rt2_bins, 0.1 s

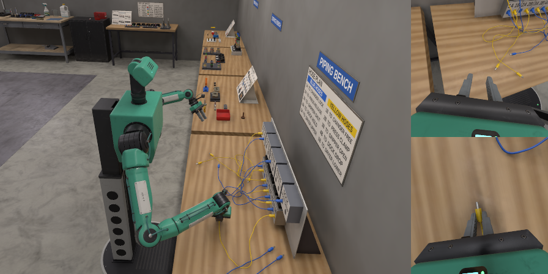R 485 -235 15, 3 37 -93, 100 -8 0, 13. L 382 554 217, 56 -27 -79, -44 -90 0, 33. Base. Camera 387 -1402 1184, 1 87 -50, 100 1 3

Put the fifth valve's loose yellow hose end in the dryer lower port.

0 128 127 135 128 128 128 255 128 128 128 128 128 128 179 128 128 128
